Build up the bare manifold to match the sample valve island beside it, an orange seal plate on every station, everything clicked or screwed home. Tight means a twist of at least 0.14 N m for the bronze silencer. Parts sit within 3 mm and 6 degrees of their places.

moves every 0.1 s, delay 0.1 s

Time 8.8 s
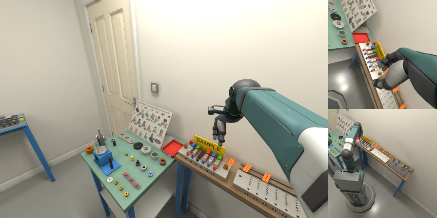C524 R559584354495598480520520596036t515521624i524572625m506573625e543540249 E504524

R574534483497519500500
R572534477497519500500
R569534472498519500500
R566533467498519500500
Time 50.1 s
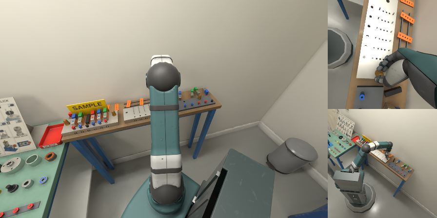C544 R501635408555580476426561530018t514531624i524558624m505570626e498547330 E447544

R505501507501551500500
R506501506501552500500
R508501505500553500500
R508501504499552500500
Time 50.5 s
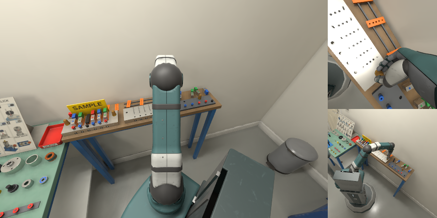C544 R501635409524580445468560573018t514531624i524558623m505569626e500549333 E447544

R509501502499551500500
R509501500500551500500
R509501499499552500500
R508501498499551500500
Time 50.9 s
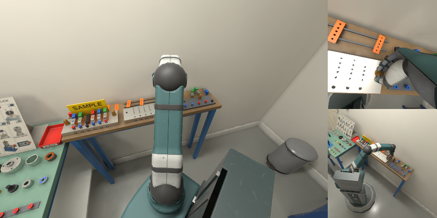C544 R502635409481581444526559576017t514531624i524558623m505569626e503548332 E447544

R508501496499551500500
R507501495499550500500
R506501494498550501500
R505501493498549501500
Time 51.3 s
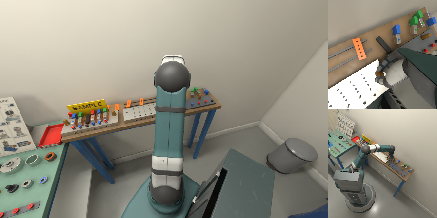C544 R503635409448581472570559541017t512531624i523557623m506570625e505545327 E447544

R504501492498549501500t509536483i498491496
R503501490498548501500
R501501490497547501500
R500501490497547501500t513535483i499495498
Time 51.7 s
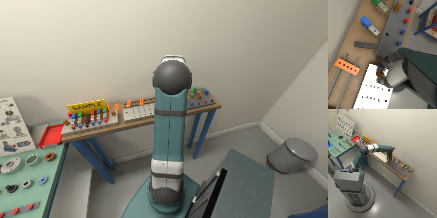C544 R503635409441580513579560487015t507532623i522553622m507571625e504542321 E447544

R499501490497542501500
R498501491498535500500t518535483i499497499m497477491
R498501492498524500500
R498501494498512500500t520534484m497476491
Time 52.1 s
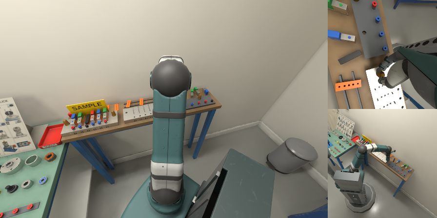C544 R503635409455579541560561448013t504533622i522552622m507572625e502540318 E447544

Rt522534483
hold
hold
R500501497500500500500t513518494i499499499m499487496
R500500499t499500500i500499500m500499500
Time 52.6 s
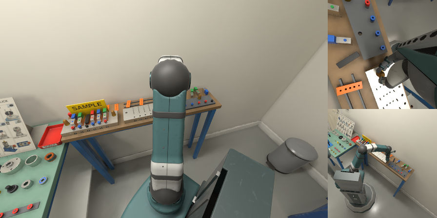C544 R503635408457580543557560444013t504534622i522551622m507572625e502541318 E447544

R500500500t500498500i500502500m500502500
R500499500t500496500i500504500m500504500
R500492499t504488501i502515502m500510500
R500484499t509487502i502520503
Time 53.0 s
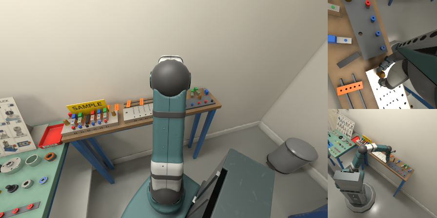C544 R504634409457580543557560444019t503530622i523554622m507575625e502541318 E447544

R500481499t509492502i501520503m500502500
R500484500t507498501i500509501m500495500
R500491500t504501501i499501501m500491500
Rt503501500
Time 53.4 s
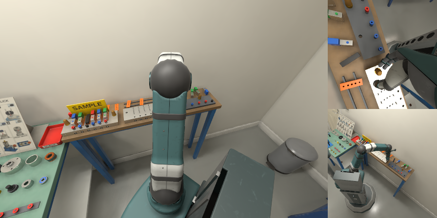C544 R504627409457580543556560444041t513520624i524575625m507578625e502540316 E447544

Rt502500500
hold
R500499500
R503494501501498500500
R507489503503494500500
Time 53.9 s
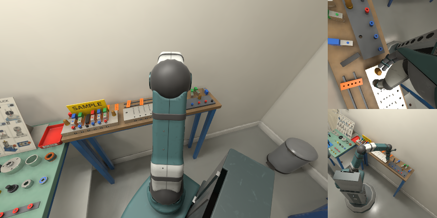C544 R504627409457580543556560444037t515521624i523572626m507573625e502539316 E447544

R517492506505487499500
R527499509507480498500
R536505513509473496500
R541506516511468493500
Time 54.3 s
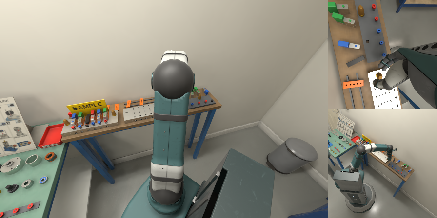C544 R510624411451578540566563459037t515521624i523572626m507573625e504539315 E447544

R543505517512465490500
R544505517511464488500
R544505517510463485500
R543505517509463483500
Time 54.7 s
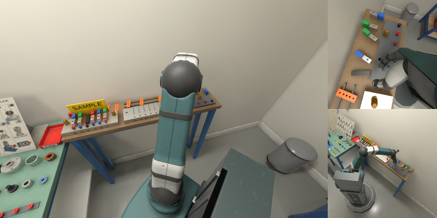C544 R527626417445580525583556505037t515521624i523572626m507573625e510541318 E447544

R542505517508464481500
R542505517507464479500
R541505516506463477500
R539504516505464475500
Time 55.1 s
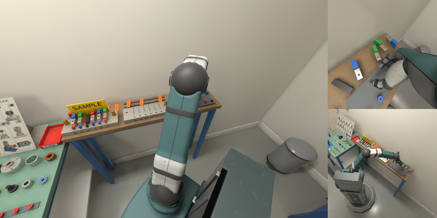C544 R545629424459591508578530554037t515521624i523572626m507573625e516544323 E447544

R535504514503468476500
R531505512502473478500
R521508508501481484500
R513510504501489490500
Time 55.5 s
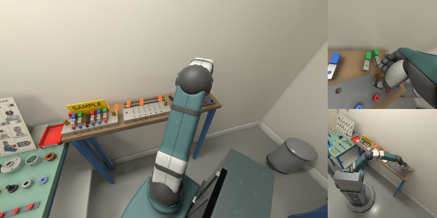C544 R560631429490600499551505586037t515521624i523572626m507573625e520548327 E447544

R506507502501495495500
hold
R500501500
hold
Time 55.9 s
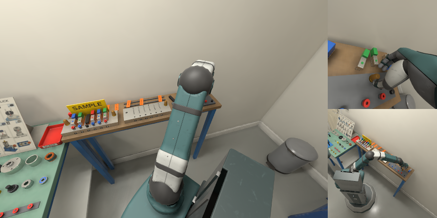C544 R564634431500600500542500591037t515521624i523572626m507573625e521549328 E447544

R500501499
R501507498
R502513497
R502515498
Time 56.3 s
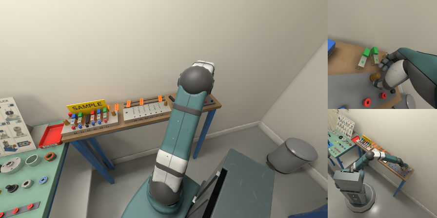C544 R565636430500600500542500591037t515521624i523572626m507573625e521549328 E447544

R501513499
R500507500
R500503500
hold
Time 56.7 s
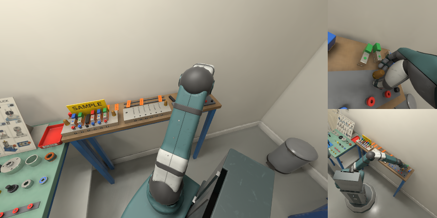C544 R565640430500600500542500591037t515521624i523572626m507573625e522550330 E447544

Rt500504500i500494500m500495500
hold
Rt500504500i500493500m500495500
Rt500504500i500493500m500495500
Rt500504500i500493500m500495500
